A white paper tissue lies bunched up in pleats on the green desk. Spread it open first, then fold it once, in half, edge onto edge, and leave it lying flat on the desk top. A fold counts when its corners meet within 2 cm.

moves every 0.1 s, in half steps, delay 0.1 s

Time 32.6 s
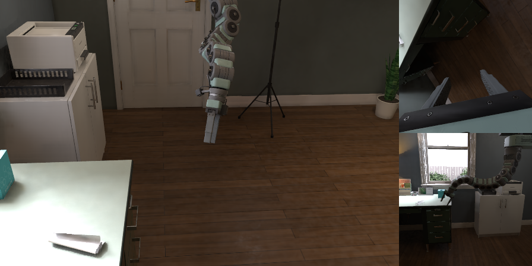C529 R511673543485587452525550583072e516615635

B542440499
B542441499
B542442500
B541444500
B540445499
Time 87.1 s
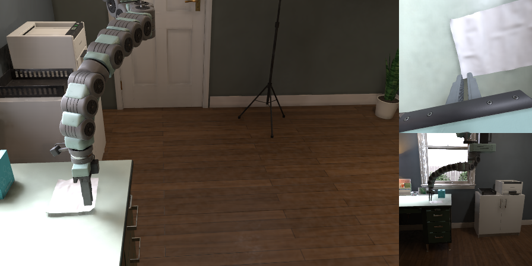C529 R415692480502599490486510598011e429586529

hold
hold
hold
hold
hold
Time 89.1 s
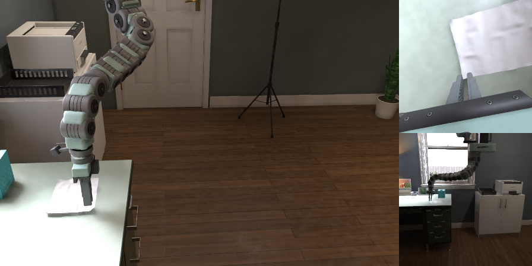C529 R416692480502599490486511598011e424607540

R484496518496500500500e472512532
R480494522e445524545
R480494524496500500512e425530543
R484496528496500498500e411530547
R481498542496500498500e401528552
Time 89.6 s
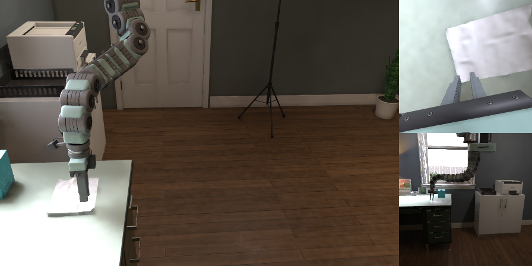C529 R412691485501599486486514598023e415611548

R475498548496500496500e403522553
R473496550494498496506e415512557
R469494560494500496500e415508567
R461494577e413512575
R459498587504500496500e427520567
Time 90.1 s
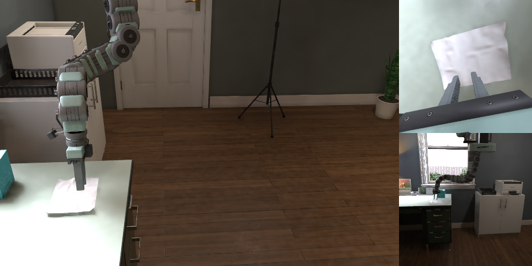C529 R405690499501598482486518597029e391615564

R463502587512498498500e449530557
R465504585516500500500e469536542
R469502578516500500500e476524532
R475502562514500500500
R481502542512500500500
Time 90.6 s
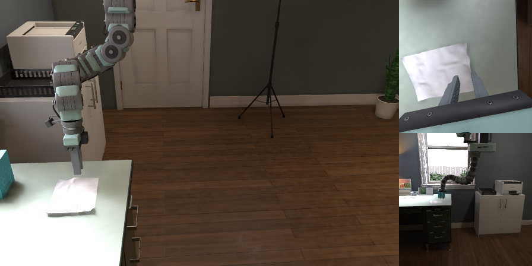C529 R396690521501600491486509599029e379621578

R490502520
R498500506
hold
hold
hold
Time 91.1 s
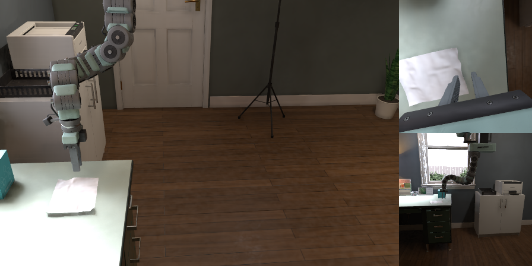C529 R394690525501600494486506599029e377621581

R496514496504500500503
R494530490508500500497
R494536488508500502500
R496534490
R496528494502500502506
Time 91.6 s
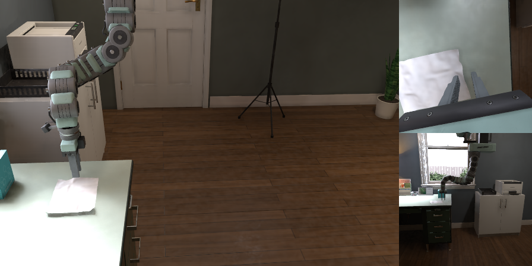C529 R393696523501600500486501599032e379623577

R496524498
R500516500500500500514
R502512500
hold
hold
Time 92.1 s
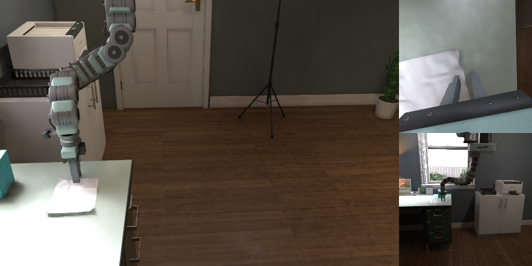C529 R393701523501600500486500599025e381626576

R498500502498500502503
R498500500500500500491
R500500500500500500500
hold
hold
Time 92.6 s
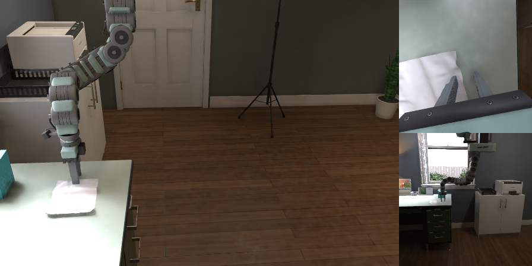C529 R393701522500600500486500599034e381626576

hold
hold
hold
hold
hold
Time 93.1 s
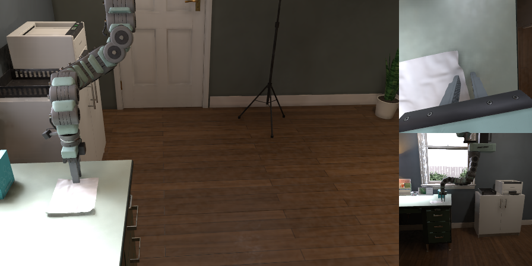C529 R393701523500600500486500599026e381626576

hold
R500500500500500500493
hold
hold
hold
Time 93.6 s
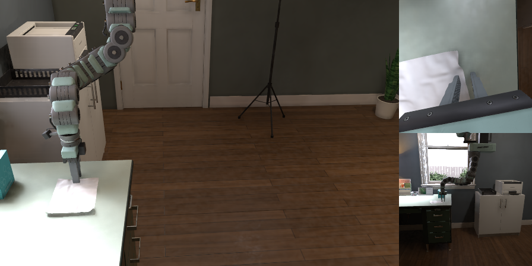C529 R393701523500600500486500599026e381626576

hold
hold
R500500500500500500494
hold
R500500500500500500495
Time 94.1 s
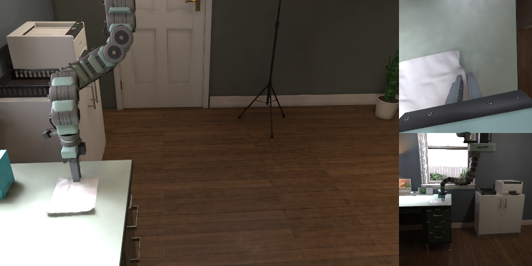C529 R393701523500600500486500599013e381626576

hold
hold
hold
R500500500500500500495
hold
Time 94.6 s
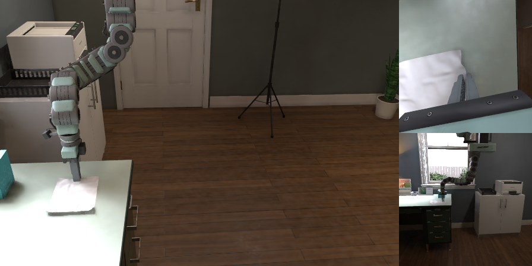C529 R393701523500600500486500599002e381626576

hold
hold
hold
hold
hold
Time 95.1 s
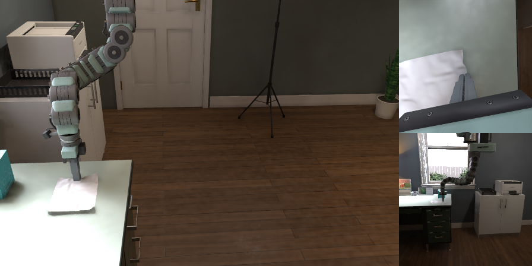C529 R393701523500600500486500599001e381626576

hold
hold
hold
hold
hold
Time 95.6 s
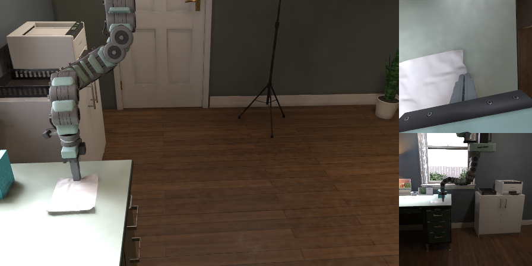C529 R393701523500600500486500599001e381626576

hold
hold
hold
hold
hold
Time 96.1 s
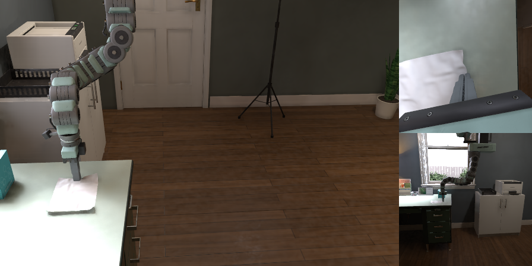C529 R393701523500600500486500599001e381626576

hold
hold
hold
hold
hold
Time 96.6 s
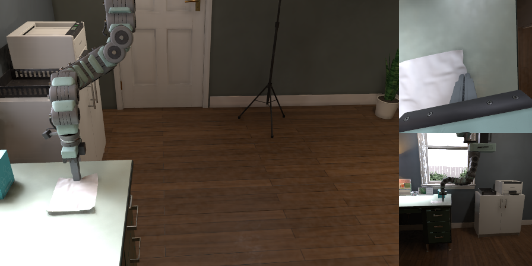C529 R393701523500600500486500599001e381626576

hold
hold
hold
hold
hold
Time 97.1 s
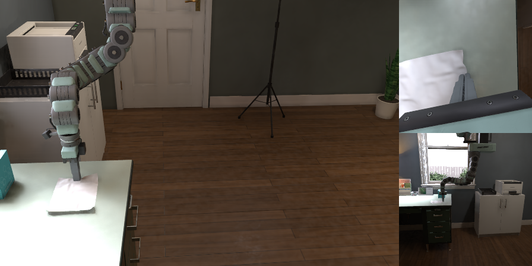C529 R393701523500600500486500599001e381626576

R500490498502500500500
R500480496504500500500
R502472490506500500500
R502470490506500502500
R502474492506500502500
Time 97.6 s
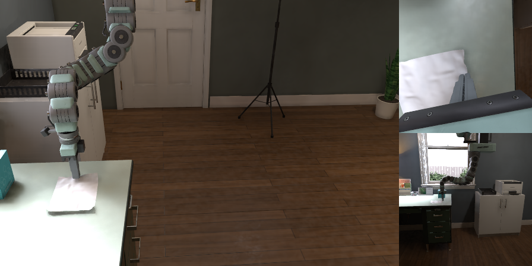C529 R393698522500600502486498599001e382624573

R500484496
R500492498
hold
hold
hold
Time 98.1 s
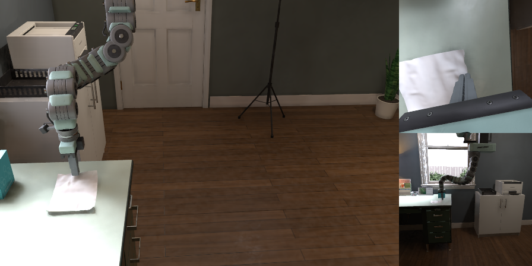C529 R393694521500600505486495599001e383622570

hold
hold
hold
hold
hold
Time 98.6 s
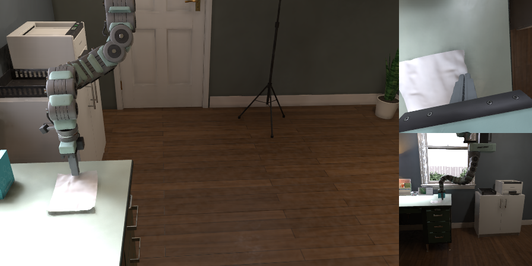C529 R393694521500600505486495599001e383622570

hold
hold
hold
hold
hold
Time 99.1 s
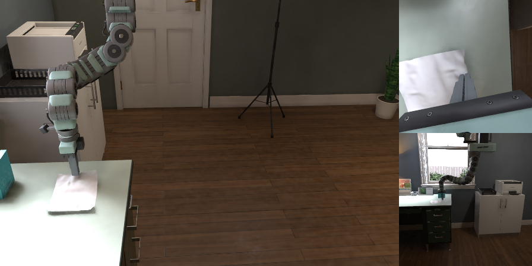C529 R393694521500600505486495599001e383622570

hold
hold
hold
hold
hold
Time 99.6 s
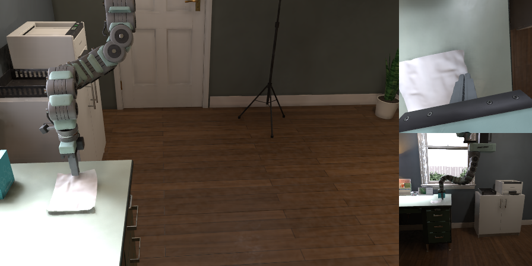C529 R393694521500600505486495599001e383622570

hold
hold
hold
hold
hold
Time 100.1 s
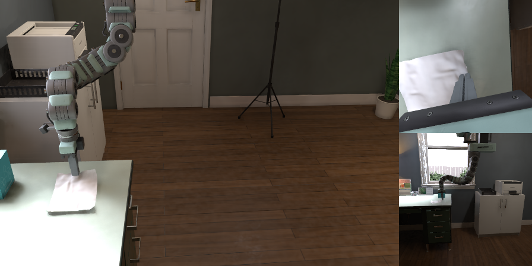C529 R393694521500600505486495599001e383622570

hold
hold
hold
hold
hold
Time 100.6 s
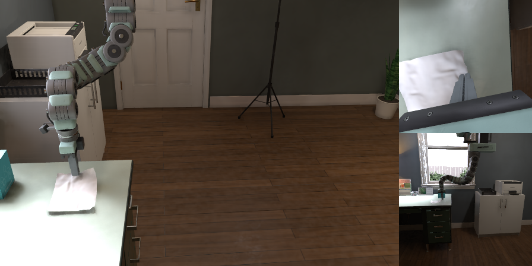C529 R393694521500600505486495599001e383622570

hold
hold
hold
hold
hold
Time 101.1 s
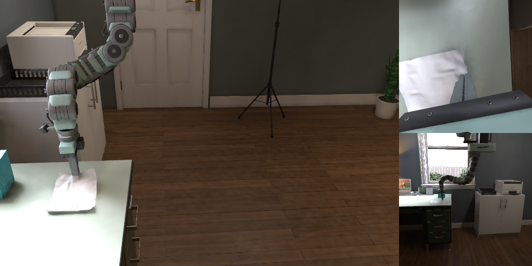C529 R393694521500600505486495599001e383622570

hold
hold
hold
hold
hold
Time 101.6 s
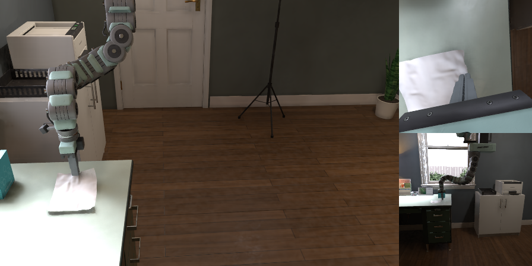C529 R393694521500600505486495599001e383622570

hold
hold
hold
hold
hold
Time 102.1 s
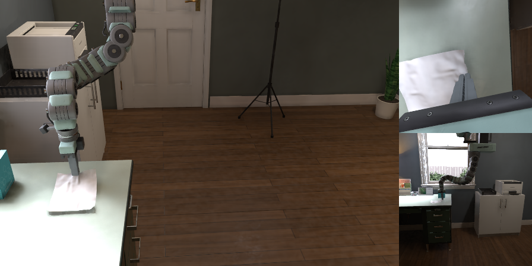C529 R393694521500600505486495599001e383622570

hold
hold
hold
hold
hold
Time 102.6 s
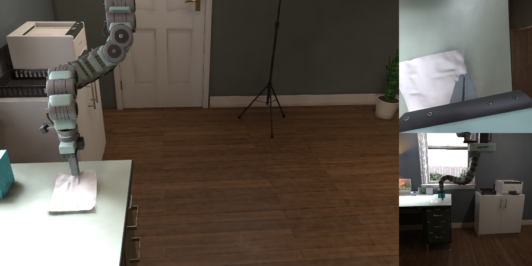C529 R393694521500600505486495599001e383622570

hold
hold
hold
hold
hold
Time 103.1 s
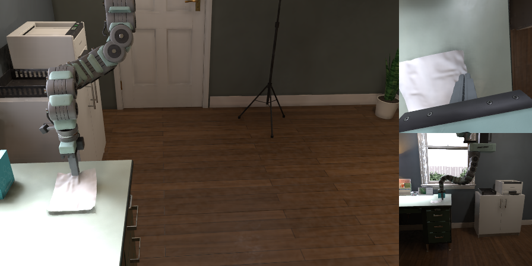C529 R393694521500600505486495599001e383622570

hold
hold
hold
hold
hold
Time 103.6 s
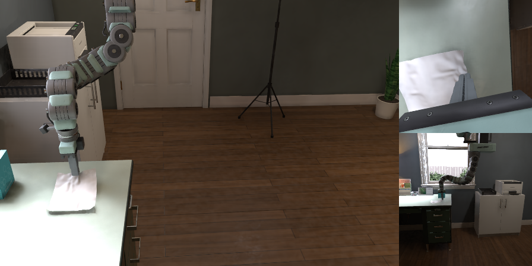C529 R393694521500600505486495599001e383622570

hold
hold
hold
hold
hold
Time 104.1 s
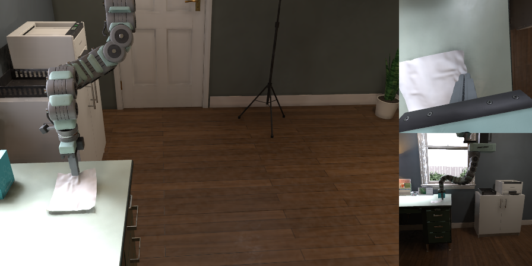C529 R393694521500600505486495599001e383622570

hold
hold
R500514504498500500500
R498528508494500498500
R498530510492500498500
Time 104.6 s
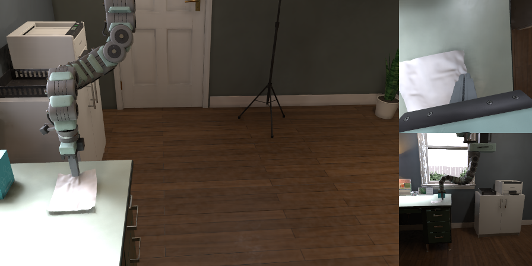C529 R393696521500600504486496599001e383622571

R498522508494500500529
R500512502496500500500
hold
R500500500
hold
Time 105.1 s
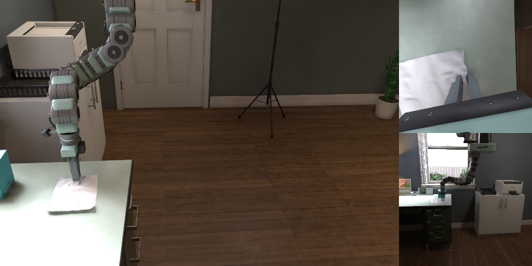C529 R393700522500600500486500599019e381626576

hold
hold
hold
R502504500
R506506500
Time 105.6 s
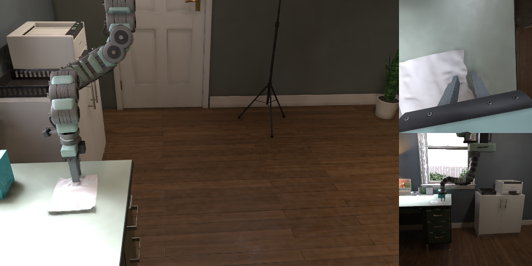C529 R393700522500600500486500599030e381626576

R508506502500500500503
hold
R502502500
R502500500500500500487
R502500500
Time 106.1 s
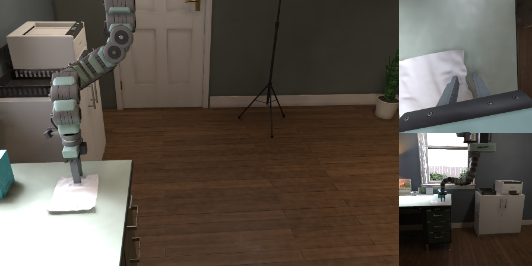C529 R394701523500600500486500599033e382626576

hold
hold
hold
hold
R500500500500500500491
